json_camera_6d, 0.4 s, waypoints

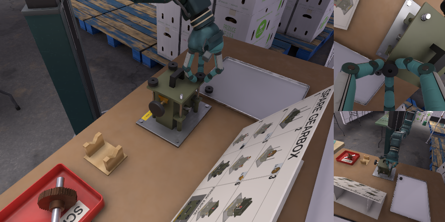R 102 -106 690, 0 71 70, -82 -40 40, 25, tips 0 -21 151, 19 11 152, -18 10 151. Base. Camera 571, 1 -71 -70
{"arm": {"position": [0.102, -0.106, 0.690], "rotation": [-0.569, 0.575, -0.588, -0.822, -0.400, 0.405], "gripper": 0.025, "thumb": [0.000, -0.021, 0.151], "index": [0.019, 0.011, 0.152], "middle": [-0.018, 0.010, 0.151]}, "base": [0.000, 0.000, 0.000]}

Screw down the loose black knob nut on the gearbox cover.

{"arm": {"position": [0.101, -0.108, 0.690], "rotation": [-0.568, 0.576, -0.589, -0.823, -0.399, 0.404], "gripper": 0.036, "thumb": [0.000, -0.028, 0.152], "index": [0.025, 0.015, 0.152], "middle": [-0.024, 0.014, 0.151]}, "base": [0.000, 0.000, 0.000]}
